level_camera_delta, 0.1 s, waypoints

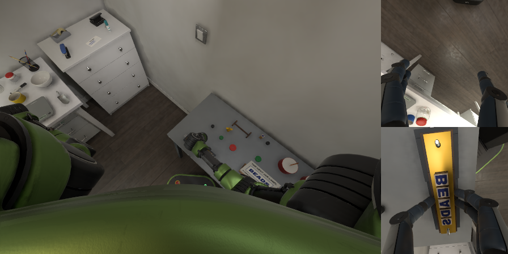R 60 971 276, -1 100 -3, -70 -3 -72, 36, tips 0 -27 145, 12 27 147, -12 27 147. L -720 767 216, 0 100 0, -8 0 -100, 126, tips 0 75 145, 12 -74 147, -12 -74 147. Base. Camera 1029, 0 92 39, 100 0 0

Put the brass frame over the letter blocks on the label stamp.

R500500500500500500511t500493501i500506500m500506500 L501499500500500500500 B500500501
